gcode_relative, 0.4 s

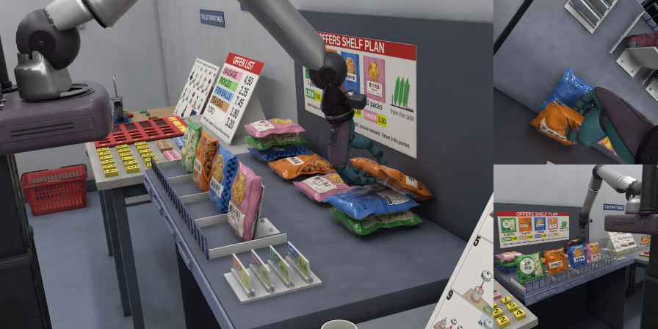R 658 -152 119, 77 0 -64, -64 0 -77, 29, tips 15 22 124, 21 65 125, 4 67 125, -12 67 122, -28 66 109. Base. Camera 71 -1219 527, 27 92 -30, 95 -31 -8

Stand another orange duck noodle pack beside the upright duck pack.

G91 G1 X-3.3 Y0.1 Z7.4 A0.2 B1.7 C0.1 S12.3
M100 (thumb) 2.9 15.4 -8.3
M100 (index) -0.7 -9.6 -3.7
M100 (middle) -0.1 -6.5 -1.9
M100 (ring) 0.7 -3.1 -1.0
M100 (little) 0.0 -1.2 0.0
